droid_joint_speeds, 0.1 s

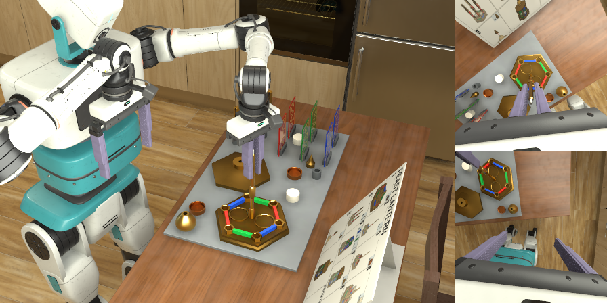R joints 118 32 -77 119 125 -101 93, 289 -97 1168, 0 0 -100, 0 -100 0, 128. L joints 104 29 -91 89 -78 96 46, 487 124 1068, 0 0 -100, -24 -97 0, 17. Torso joints 400. Base. Camera 1096 -835 1997, -46 65 -61, 82 57 -1

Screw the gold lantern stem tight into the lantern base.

[0.00, 0.00, 0.00, 0.00, 0.00, 0.00, 0.00, 0.00, 0.00, 0.00, 0.00, 0.00, 0.00, 0.00, 0.00, 0.89, 0.000, 0.000, 0.000, 0.00]
